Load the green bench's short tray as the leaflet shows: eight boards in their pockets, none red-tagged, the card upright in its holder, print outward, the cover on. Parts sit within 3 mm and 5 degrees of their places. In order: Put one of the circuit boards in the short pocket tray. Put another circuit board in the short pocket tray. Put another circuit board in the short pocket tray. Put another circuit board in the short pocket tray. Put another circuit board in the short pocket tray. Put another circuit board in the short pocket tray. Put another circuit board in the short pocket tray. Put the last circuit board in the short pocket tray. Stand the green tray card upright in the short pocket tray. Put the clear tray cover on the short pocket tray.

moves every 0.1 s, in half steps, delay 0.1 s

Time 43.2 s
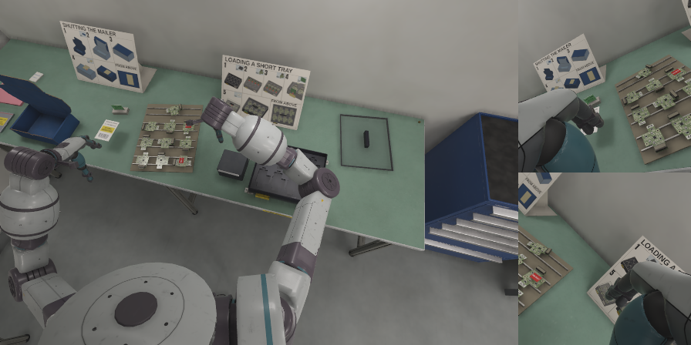C565 R456719404500600500489500599119t521486652i530630654m506630655e553714333 L336716360500600499510499401119t521514652i530370654m506370654e302733254

hold
B503501495
B512504482
B523508464
B534511447
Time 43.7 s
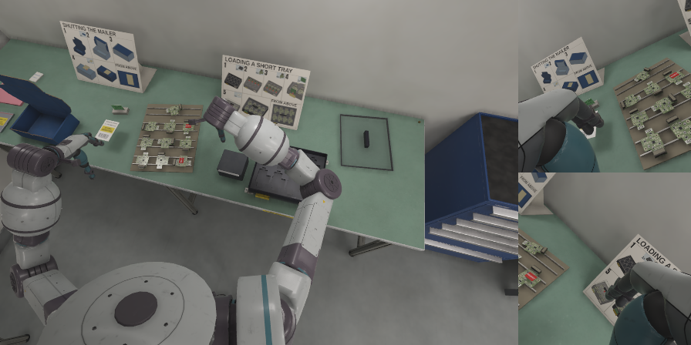C565 R461718405500600500492500600119t521486652i530630654m506630655e554714333 L339715365500600500508500400119t521514652i530370654m506370654e302733258

B543513436
B547514430
B547514429
B543512434
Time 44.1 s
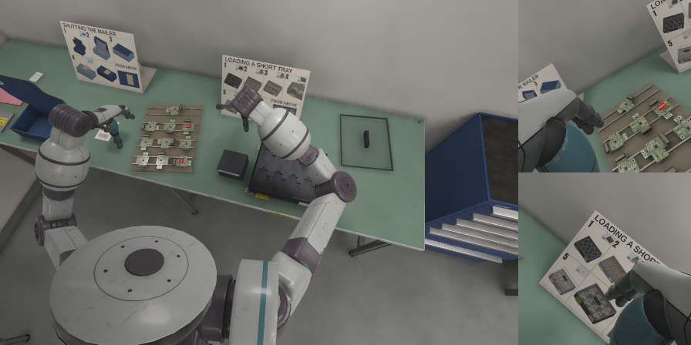C565 R490719420500600500510500599119t521486652i530630654m506630655e568714330 L363716401500600499490499401119t521514652i530370654m506370654e307733298

B535510446
B525507462
B513504480
hold
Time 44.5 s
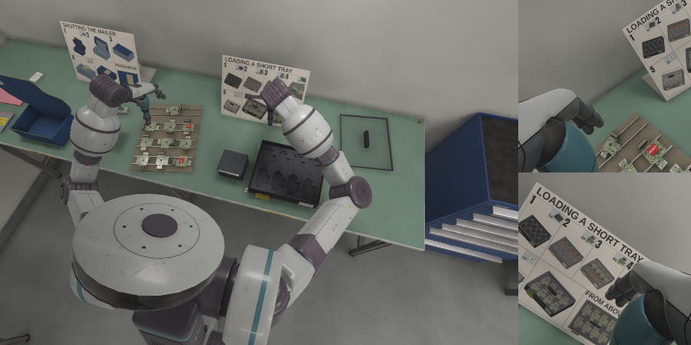C565 R515720426500600499524501597119t521486652i530630654m506630655e581714325 L386716425500600499476499403119t521514652i530370654m506370654e318733335

hold
hold
hold
hold
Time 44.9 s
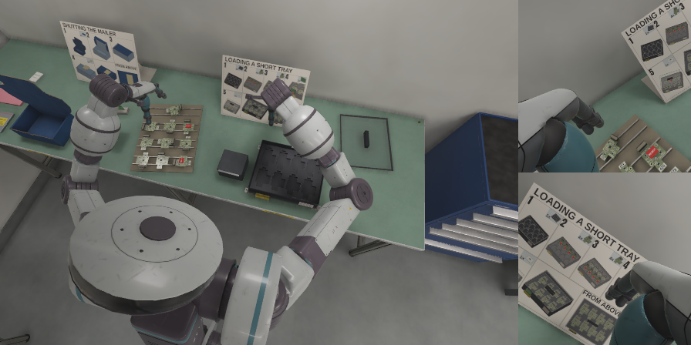C565 R515718424500600500524500597119t521486652i530630654m506630655e581714325 L386715424500600500476500403119t521514652i530370654m506370654e319733337

hold
hold
hold
hold
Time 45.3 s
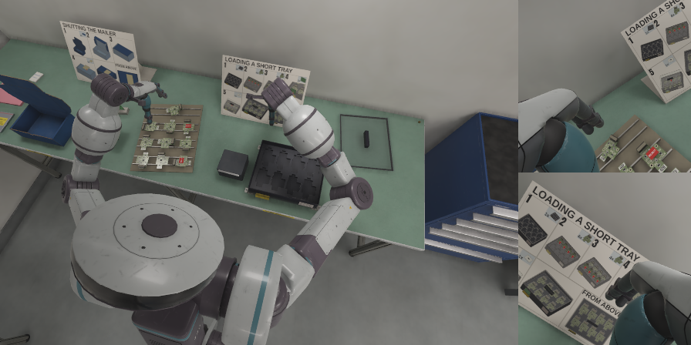C565 R515719425500600500524500597119t521486652i530630654m506630655e581714325 L387716425500600499476499403119t521514652i530370654m506370654e319733337

hold
hold
Li498500500m500512500
Li495500500m500542491
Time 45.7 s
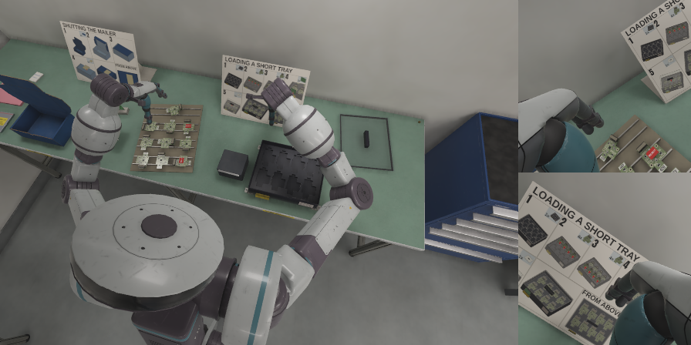C565 R515719425500600500524500597119t521486652i530630654m506630655e581714325 L387716425500600499476499403119t521514652i530370654m506370654e319733337

Li493500499m501566464
Li494500499m502557446
Lm501529456
Lm500506478
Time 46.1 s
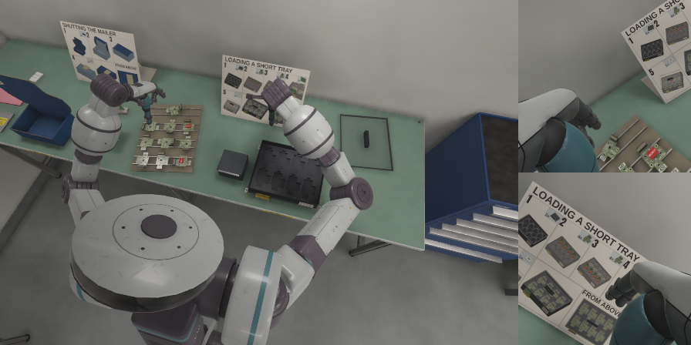C565 R515719425500600500524500597119t521486652i530630654m506630655e581714325 L387716425500600500476500403087t521514652i523371653m507442609e319733337

Lm501503491
Lm501501494
hold
hold
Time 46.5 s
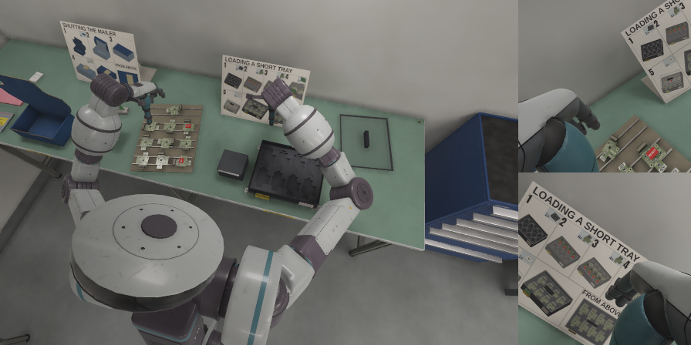C565 R515719425500600500524500597119t521486652i530630654m506630655e581714325 L387716425500600500476500403085t521514652i522371653m508446594e319733337

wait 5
R514500497 L500494500t500497501i500510502e492488501
R531500491 L500490500t500494501i500514502e485478501
R562500484 L500482500t500491501i500514501e482470502
R589500476 L501478497t500490500i500511500e484470504
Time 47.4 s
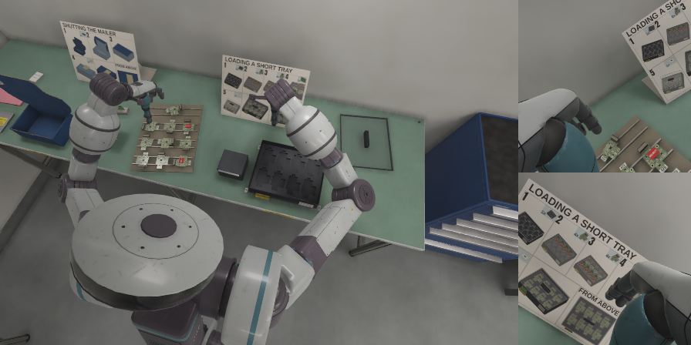C565 R519719424500600500524500597119t521486652i530630654m506630655e583714323 L386714425500600499476499403075t522509653i522383654m509445593e317731337

R617500470 L502478499t500490500i500510500e489476504
R632498464 L502484499t500490500i500511496
R637500462 Lt500489500i501511490
R637500462 Lt500490499i502510485
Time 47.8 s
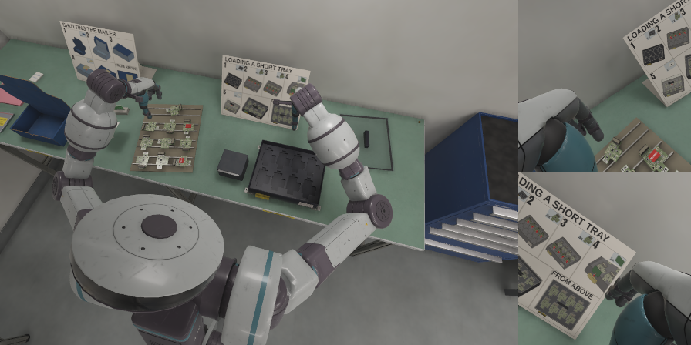C565 R543719418500600500524500597119t521486652i530630654m506630655e595714310 L387711425500600500476500403054t522496653i522398652m509445593e315726338

R638500464e556482409 Lt500490494i502508485
R636500465e552478411 Lt501489486i502508491
R638500464e547478413 Lt502489482i501509497
R637500462e540480417 Lt501491487i501510500
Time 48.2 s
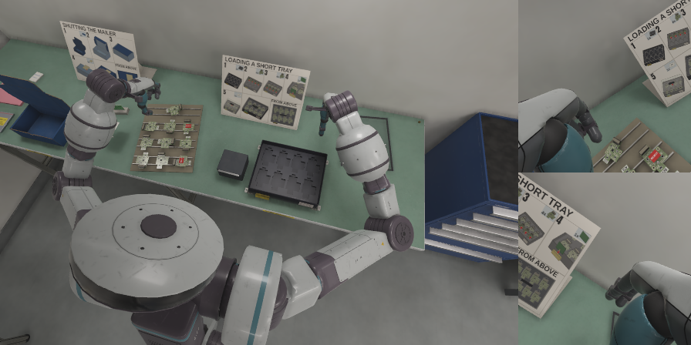C565 R570719411500600500524500597119t521486652i530630654m506630655e606711292 L386711425500600500476500403033t523481643i525410635m509445593e315726338

R638498464e535478421 Lt501492493i501511500
R636500465e529478428 Lt501491498i501505500
R624500467 Lt500492499i500504499
R607498472 Lt500494500i500502500
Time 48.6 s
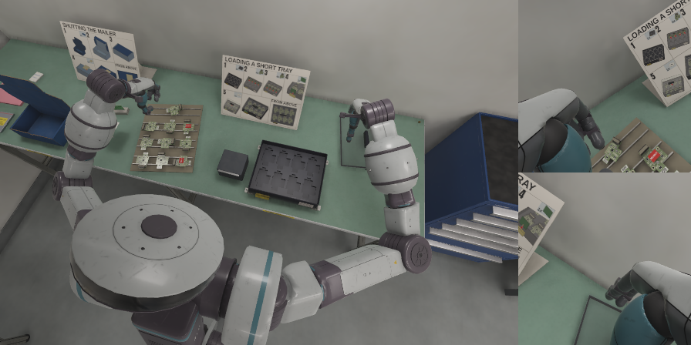C565 R598719404500600500524501597119t521486652i530630654m506630655e614707276 L387711425500600500476500403016t524470633i526421636m509445593e315726338

R576502481 Lt500493500
R549500488 Lt500501499i500502499
R523500494 Lt500498498i501506497m500500497
R506500498 Lt499500500i500500501m500501500
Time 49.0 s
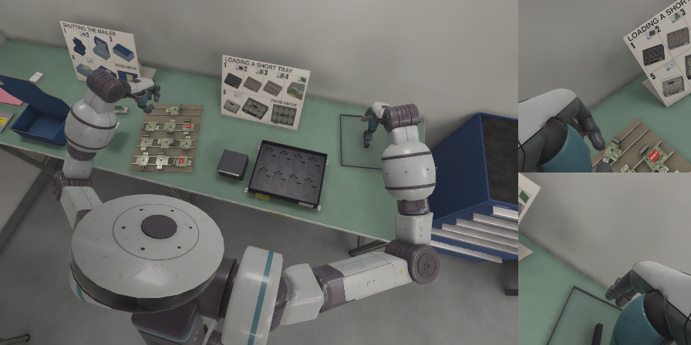C565 R612719400500600500524500597119t521486652i530630654m506630655e616704269 L387711425500600500476500403010t524465633i526423635m509445593e315726338

Lt500497501i500498501m500500501
Lt500500501i499498501
Lt501497500i500499500
Lt500498500
L503498501
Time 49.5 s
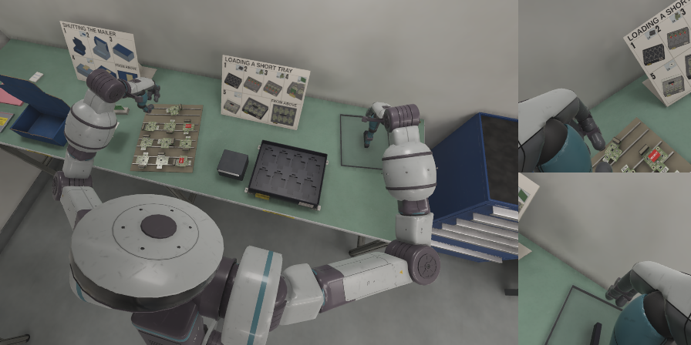C565 R612719400500600500524500597119t521486652i530630654m506630655e616704268 L387711425500600500476500403008t524463633i526423635m509445593e315726338

L505498502501500502500e498492505
L510496505503502501500e493482505
L514494508503502503500e489474504
L514492510503502503500e488466507
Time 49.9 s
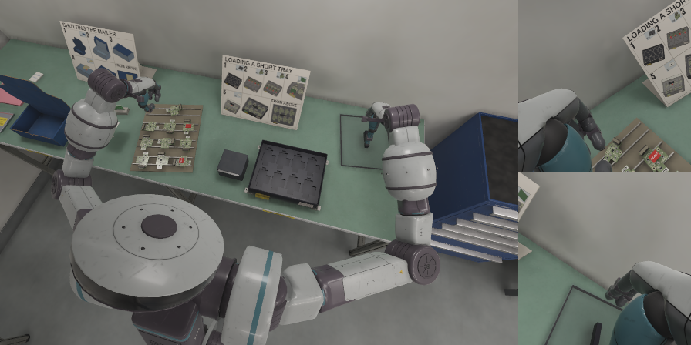C565 R612719400500600499524501597119t521486652i530630654m506630655e616704268 L388711425499600500475500403006t524461633i527423635m509445593e315725338

L517494511504502505500e485462506
L517496511504502505500e482456504
L516496513506502504500e479450501
L511502513504502505500e476446498
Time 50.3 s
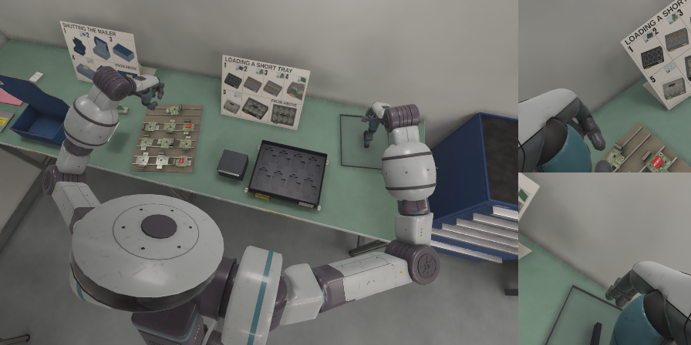C565 R612719400500600500524500597119t521486652i530630654m506630655e616704268 L391709428496600503474501403006t524461633i527423635m509445593e312717340

L507504512504500505500e475442496
L500504513504500505500e471438489
L495510510503498503500e469438484
L487514511503496503500e467434480
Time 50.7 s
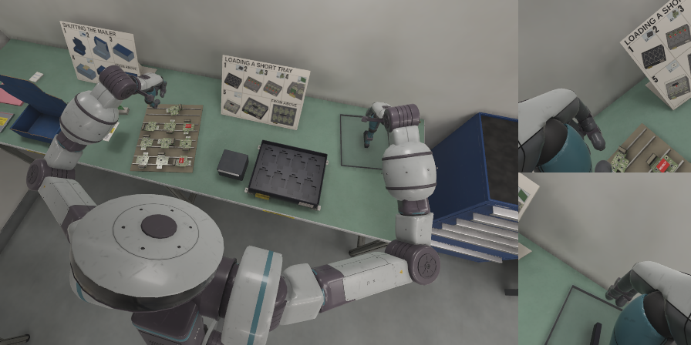C565 R612719400500600500524500597119t521486652i530630654m506630655e616704268 L392710430491599505474502404006t524461633i527423635m509445593e307706340

L477520508503496501500e464436471
L467522508503494501500e464440466
L458526507500492500500e465444462
L452530503500490500500e465448457
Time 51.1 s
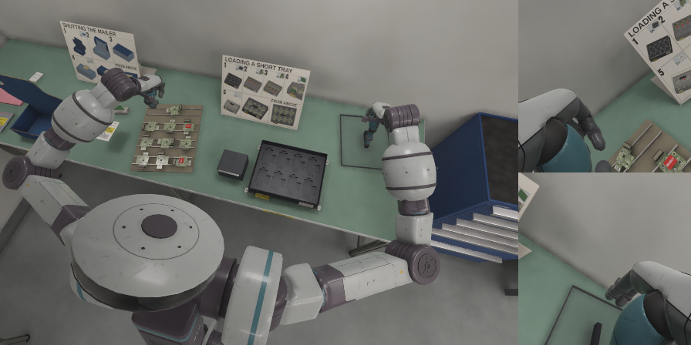C565 R612719400500600500524500597119t521486652i530630654m506630655e616704268 L388713432489599506477503403006t524461633i527423635m509445593e301693335

L447532500499490498500e466450453
L442534498499490496500e467458450
L437534496498488494500e468464448
R500500500 L435536492498486494500e470470447
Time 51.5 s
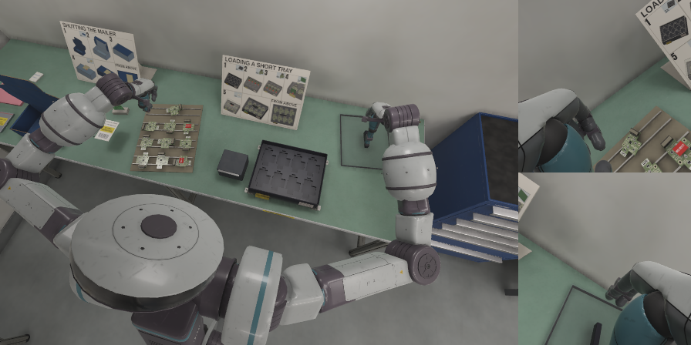C565 R612719400500600500524500597119t521486652i530630654m506630655e616704268 L377720433489599504484503401006t524461633i527423635m509445593e295684327

L438538489500486494500e473472448
L442538487499488492500e478482451
L444536486497490492500e479488454
L448534487497490492500
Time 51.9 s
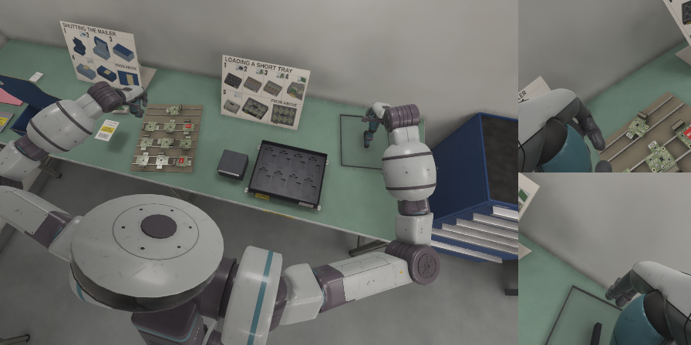C565 R612719400500600500524500597119t521486652i530630654m506630655e616704268 L365727430493600503493502400006t524461633i527423635m509445593e290678316

L455530487498490494500
L463528486498490494500
L470522488498492494500
L477520489500494494500
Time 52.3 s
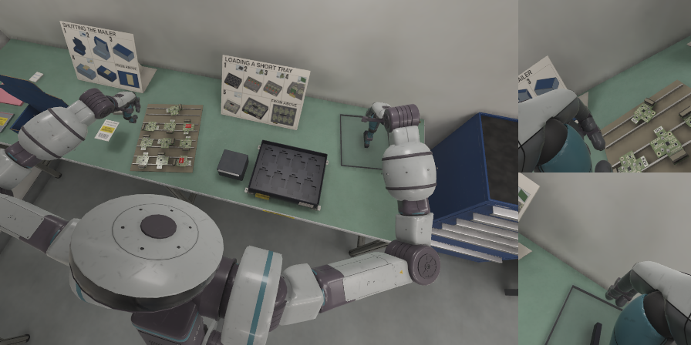C565 R612719400500600500524500597119t521486652i530630654m506630655e616704268 L356733427497600500500500400006t524461633i527423635m509445593e287677309

L483514494
L490508495499498498500
hold
hold
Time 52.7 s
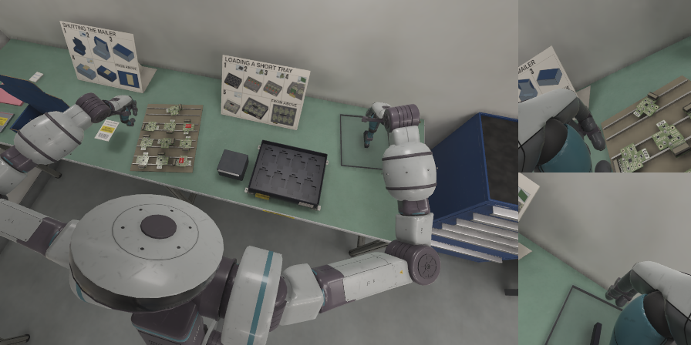C565 R612719400500600500524500597119t521486652i530630654m506630655e616704268 L352736426500600500503500400006t524461633i527423635m509445593e285676305

hold
L500510500
L500522500
L497546499
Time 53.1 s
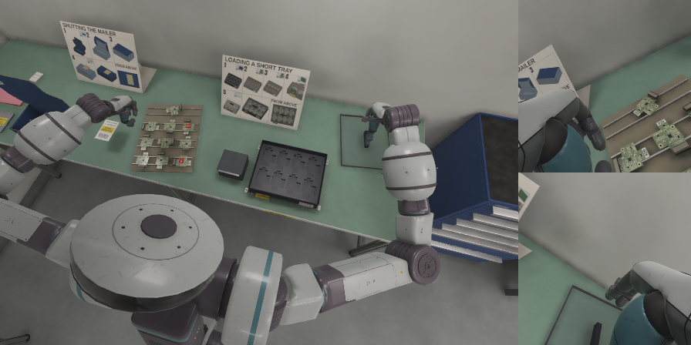C565 R612719400500600500524500597119t521486652i530630654m506630655e616704268 L352738426500600500503500400006t524461633i527423635m509445593e285676305

L497566499501498502500
L497582499
L498586501
L498574501
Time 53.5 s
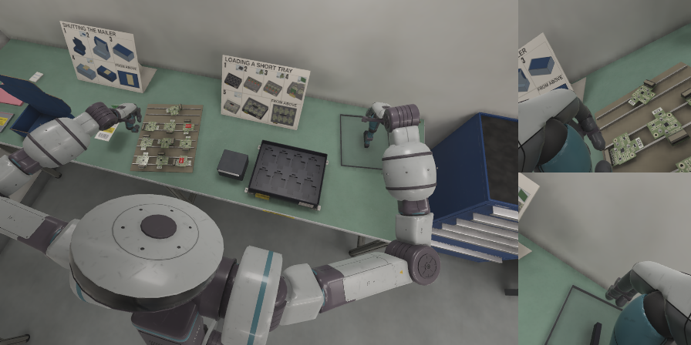C565 R612719400500600500524500597119t521486652i530630654m506630655e616704268 L351751425499600500504500400006t524461633i527423635m509445593e286678306

L498558501500500500500
L499536498
L499522498
L500508500
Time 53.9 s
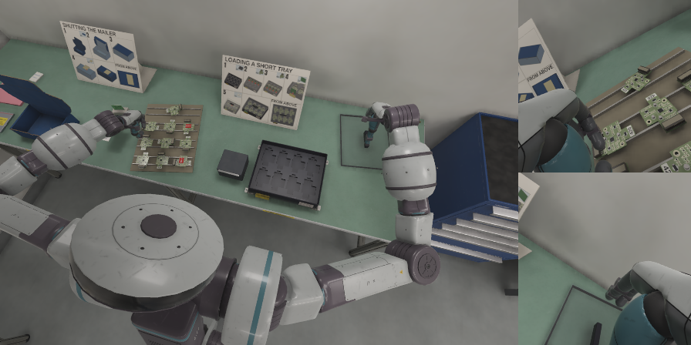C565 R612719400500600500524500597119t521486652i530630654m506630655e616704268 L351762425499600499504499400006t524461633i527423635m509445593e286679308

hold
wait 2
L500504500
L500512500
L499522498
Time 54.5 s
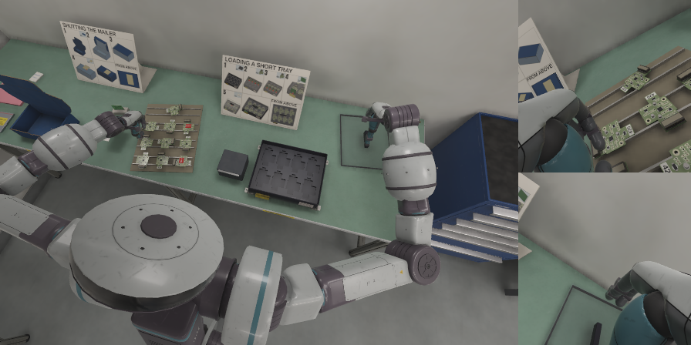C565 R612719400500600500524500597119t521486652i530630654m506630655e616704268 L351763425499600500504500400006t524461633i527423635m509445593e286680308

L499530498
L499534498
L500532500
L500526500
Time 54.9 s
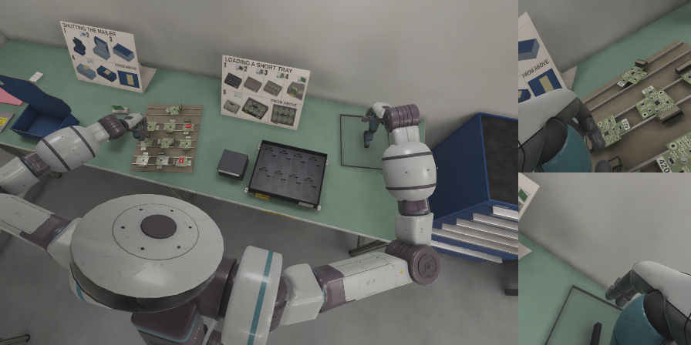C565 R612719400500600500524500597119t521486652i530630654m506630655e616704268 L351768425499600500504500400006t524461633i527423635m509445593e287680309

L500520500
L500514500
L500508500
hold
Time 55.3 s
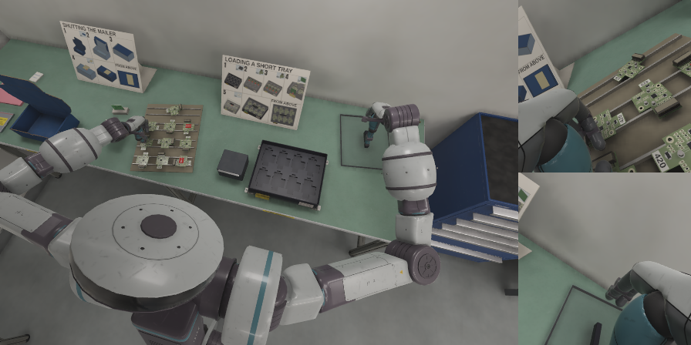C565 R612719400500600500524500597119t521486652i530630654m506630655e616704268 L351772425499600500504500400006t524461633i527423635m509445593e287681310

hold
Lt500499500i500502500
Lt500496500i500505500
hold
Lt500496500i501505500
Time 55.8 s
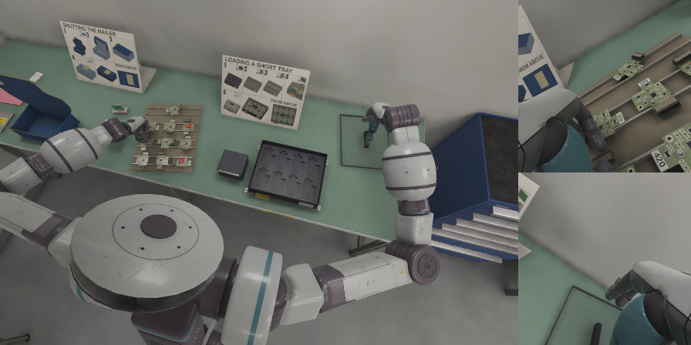C565 R612719400500600500524500597119t521486652i530630654m506630655e616704268 L351773425499600500504500400004t524460633i527425635m509445593e287682310

Lt500497500i501505500
Lt500497500i500505500
Lt500500499i500501499
Lt501498498i501503497m500500497
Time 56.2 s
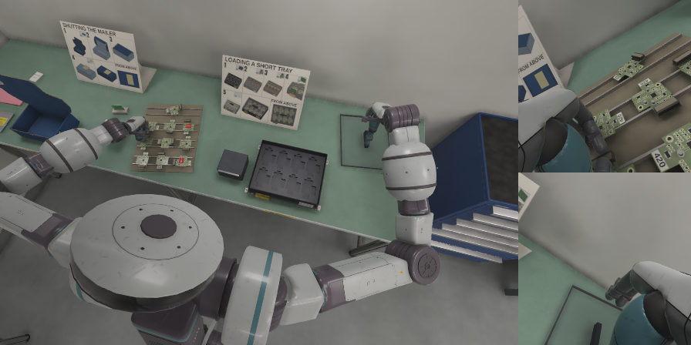C565 R612719400500600500524500597119t521486652i530630654m506630655e616704268 L351773425499600500504500400000t524457634i527429637m509445593e287682310

Lm500501496
Lt501496498i501504498m500501496
Lm500500496
Lm500500496
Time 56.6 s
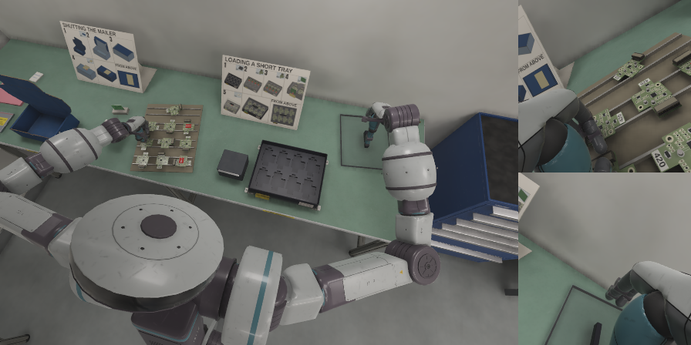C565 R612719400500600500524500597119t521486652i530630654m506630655e616704268 L351773425499600500504500400000t524457633i528429635m509446589e287682310

Lm500500496
hold
Lm500500496
L500496500
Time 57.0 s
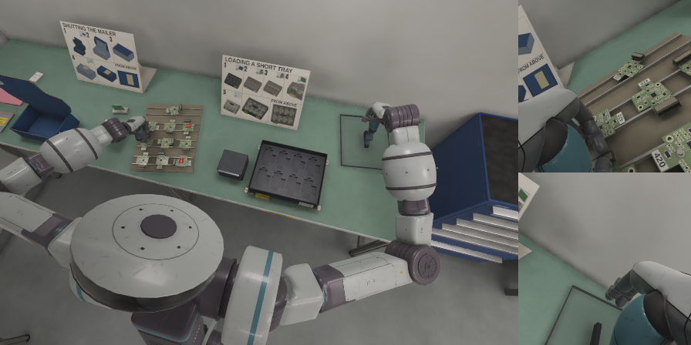C565 R612719400500600500524500597119t521486652i530630654m506630655e616704268 L351773425499600500504500400000t524457633i528430635m509446584e287682310

L500492500
L500484500m500499499
L502470499
L502452499
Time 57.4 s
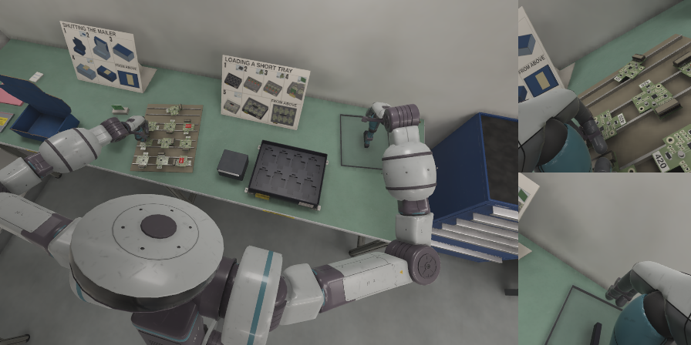C565 R612719400500600500524500597119t521486652i530630654m506630655e616704268 L351771425499600500504500400000t524457633i528430635m509446581e287681310

L504430499502502499500
L506406498
L509386497504504501500
L516374496506504500500
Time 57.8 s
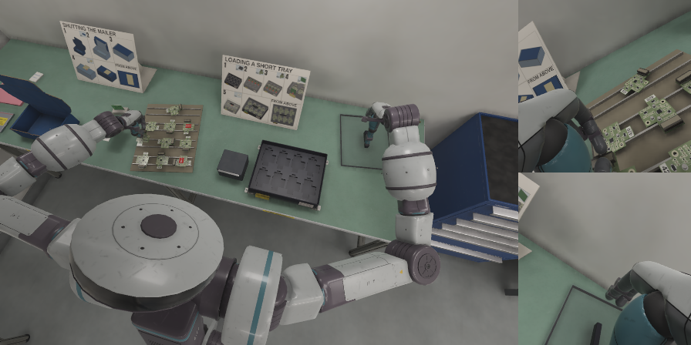C565 R612719400500600500524500597119t521486652i530630654m506630655e616704268 L352758425500600501503501400000t524457633i528430635m509445581e286679307

L532386495506504498500
L552406492506504498500
L581440488504504499500
L607468484506504500500
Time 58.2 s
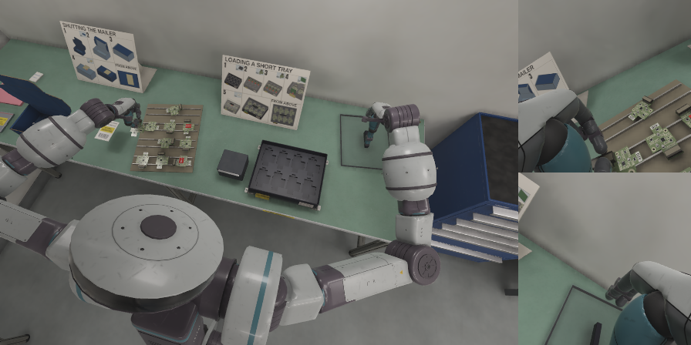C565 R612719400500600500524500597119t521486652i530630654m506630655e616704268 L358736424501600505500505400000t524457633i528430635m509445581e285676304

L625490482506504500500e522518565
L635498478506504500500e530516576
L637496478506504498500
L636500476506504498500
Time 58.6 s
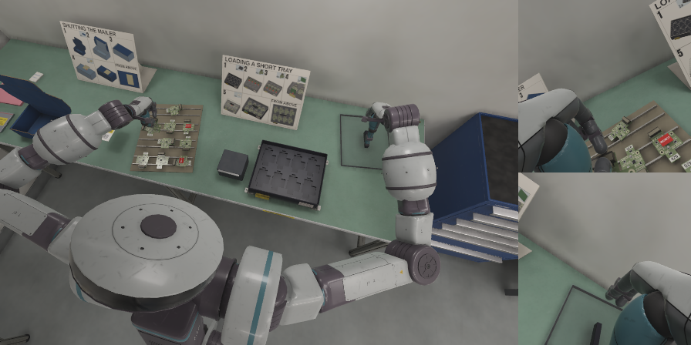C565 R612719400500600500524500597119t521486652i530630654m506630655e616704268 L381731421501599510498510401000t524457633i528430635m509445581e289679316

L637502478506504498500
L637502478506504500500
L637500478506504500500e575526605
L637500478506504500500e585526605
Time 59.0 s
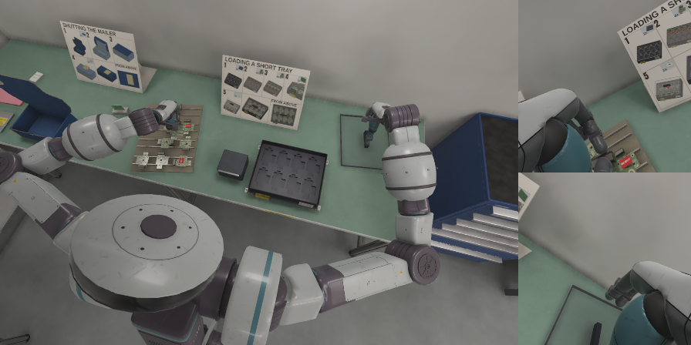C565 R612719400500600500524500597119t521486652i530630654m506630655e616704268 L409731417503599514495514401000t524457633i528430635m509445581e300684335

L639500477506506498500e595528602
L639502477506504498500e603528601
L637502478508504499500e614528597
L637500478508504499500e623524591
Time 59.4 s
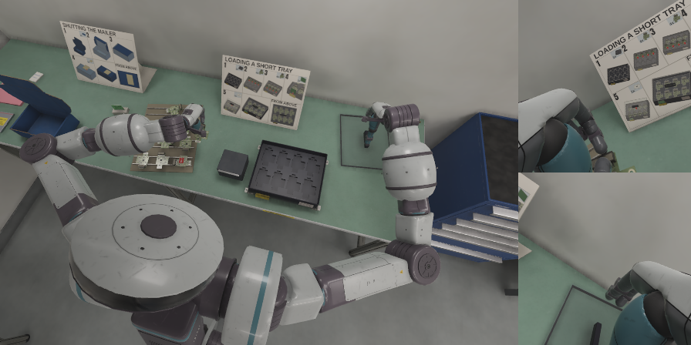C565 R612719400500600500524500597119t521486652i530630654m506630655e616704268 L437731412504598518493518402000t524457633i528430635m509445581e318690356

L637498478506504500500e626522584
L637500478506504500500e634518576
L636502476506504500500e637518567
L637500478508504499500e638514558
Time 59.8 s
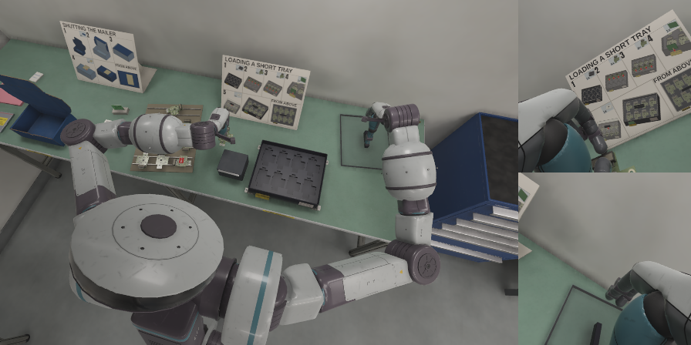C565 R612719400500600499524501597119t521486652i530630654m506630655e616704268 L464731408504597522490523403000t524457633i528430635m509445581e343694373

L635500478508504499500e637514548
L632502477508506499500e635512538
L618510480e620512526
L596522482506504498500e599514515
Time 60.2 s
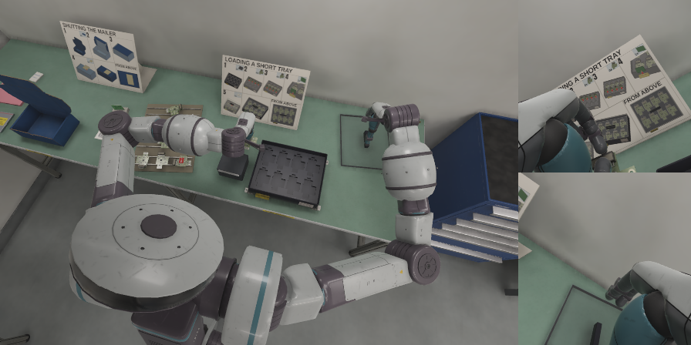C565 R612719400500600499524501597119t521486652i530630654m506630655e616704268 L491731404505596527487528405000t524457633i528430635m509445581e371697383

L566538489
L538554493
L518566498
L508570499e505534492
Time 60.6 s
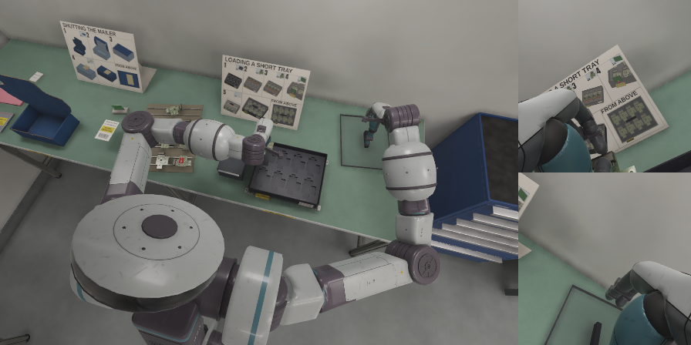C565 R612719400500600500524500597119t521486652i530630654m506630655e616704268 L507738402506595529486530406000t524457633i528430635m509445581e387701385

L506568498e504530492
L506560498e504526492
L506550498
L504530501
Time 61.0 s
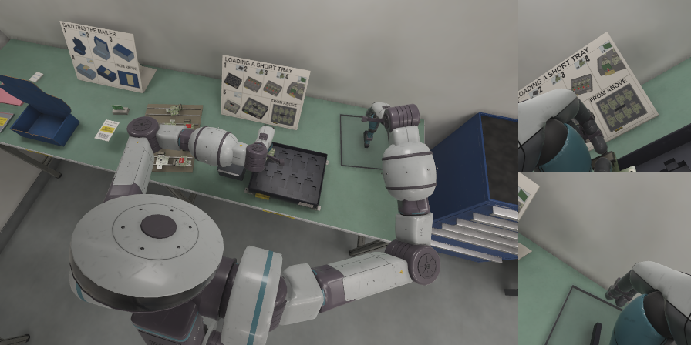C565 R612719400500600500524500597119t521486652i530630654m506630655e616704268 L508752402506595529486530406000t524457633i528430635m509445581e388708384

L502518499
hold
hold
L500500500
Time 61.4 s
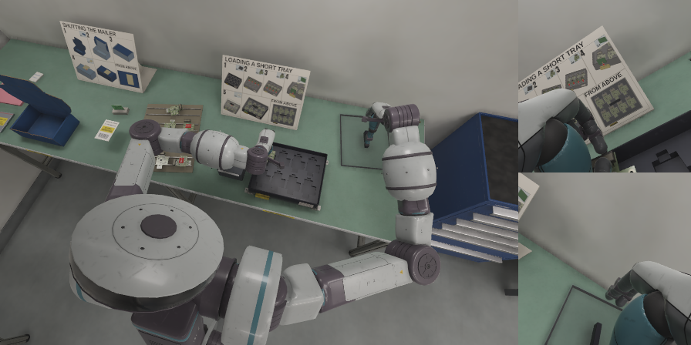C565 R612719400500600500524500597119t521486652i530630654m506630655e616704268 L509756402506595530486530406000t524457633i528430635m509445581e388711383

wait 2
L500502500499500498500
L499506498499500496500
L499512498499502492500
L499516496498504490500
L499520496498504490500
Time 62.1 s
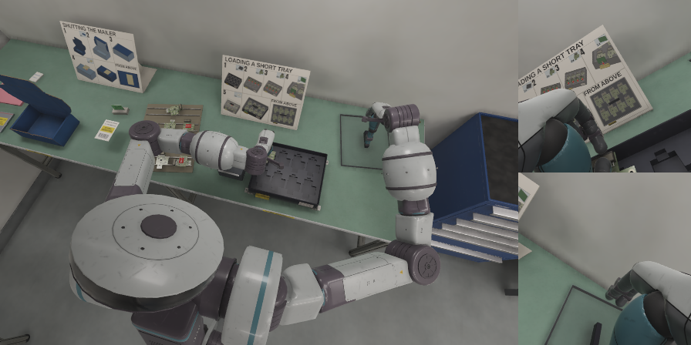C565 R612719400500600500524500597119t521486652i530630654m506630655e616704268 L509757401509595529486530406000t524457633i528430635m509445581e387712382

L499520498497502491500
L502520499e490508495
L500518500e495504498
L500516500e497504499
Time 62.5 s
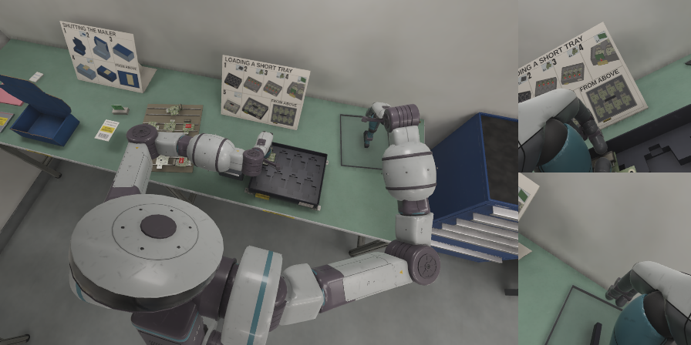C565 R612719400500600500524500597119t521486652i530630654m506630655e616704268 L509762401515595527486529405000t524457633i528430635m509445581e383715381

L499520498e497510497
L500516500
L500514500
L500510500
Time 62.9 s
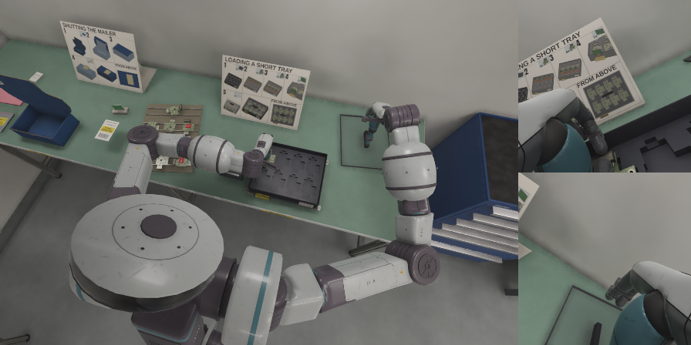C565 R612719400500600500524500597119t521486652i530630654m506630655e616704268 L509765401515595527486529405000t524457633i528429636m509445581e383716380

hold
L500502500
hold
hold
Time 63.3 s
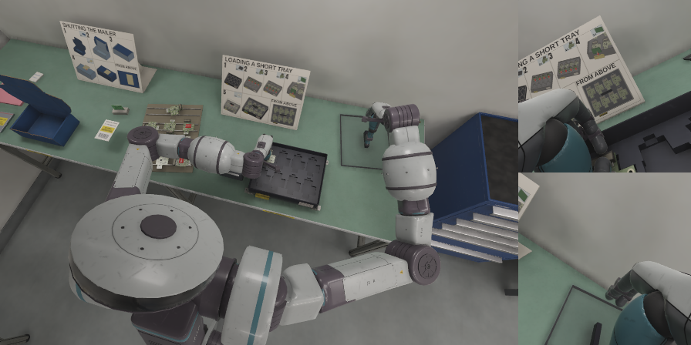C565 R612719400500600500524500597119t521486652i530630654m506630655e616704268 L509766400515595527486529405000t524457633i528429636m509445581e383717380

hold
Lt500498500i500502499
Lt499500500i499500500
L500500500t500501500i500499500
L499498498
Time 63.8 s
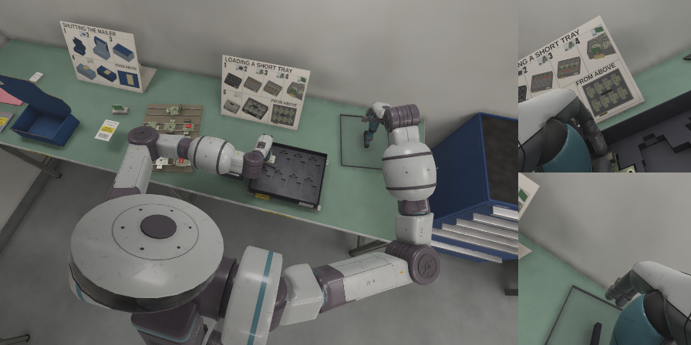C565 R612719400500600500524500597119t521486652i530630654m506630655e616704268 L509766400515595527486529405000t524457633i527429636m509445581e383717380

Lt500502500i500498500
Lt500503500i500496500m500500502
Lt500504500i499494500m500501506
Lt500502500m500500507
